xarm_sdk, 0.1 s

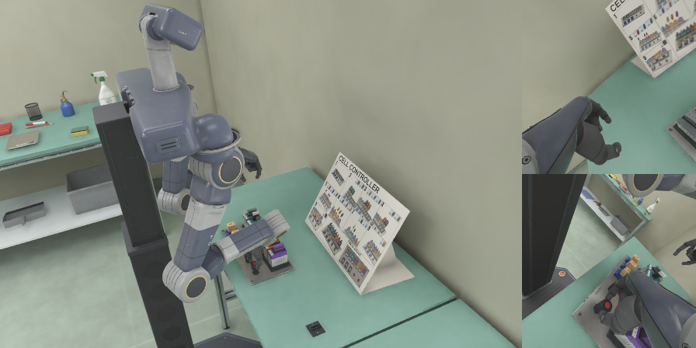R 188 -51 48, 0 0 -100, -25 97 0, 10, tips 15 30 124, 15 65 125, 7 45 63, -10 42 56, -22 41 51. L 330 322 145, 0 0 -100, -100 8 0, 24, tips 15 -19 124, 15 -73 125, 7 -43 74, -10 -40 66, -21 -39 59. Base. Camera -126 -1103 986, 29 82 -49, 92 -38 -9
right.set_servo_cartesian([187.8, -50.6, 48.1, 180.0, 0.1, -165.4])
right.set_gripper_position(88)
right.move_thumb(15.4, 29.8, 124.3)
right.move_index(15.4, 65.0, 125.4)
right.move_middle(6.6, 44.6, 62.7)
right.move_ring(-10.4, 42.2, 56.5)
right.move_little(-22.0, 41.2, 51.4)
left.set_servo_cartesian([330.2, 321.8, 144.6, -179.9, 0.0, -94.7])
left.set_gripper_position(212)
left.move_thumb(15.1, -19.4, 124.3)
left.move_index(15.3, -73.4, 125.2)
left.move_middle(6.7, -43.2, 73.7)
left.move_ring(-9.6, -40.0, 66.2)
left.move_little(-21.4, -39.4, 59.4)
base.move(0.0, 0.0, 0.0)

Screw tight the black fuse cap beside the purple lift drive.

right.set_servo_cartesian([187.9, -51.0, 48.1, 180.0, 0.1, -165.3])
right.set_gripper_position(147)
right.move_thumb(13.5, 24.8, 124.3)
right.move_index(16.4, 70.0, 125.4)
right.move_middle(6.6, 44.6, 65.7)
right.move_ring(-10.4, 41.2, 59.5)
right.move_little(-21.9, 40.2, 53.2)
left.set_servo_cartesian([330.1, 321.5, 144.7, -179.9, 0.0, -94.7])
left.move_thumb(14.6, -18.8, 124.5)
left.move_index(14.6, -73.7, 125.9)
left.move_middle(6.7, -43.9, 73.1)
left.move_ring(-9.6, -40.0, 66.3)
left.move_little(-20.9, -39.5, 58.9)
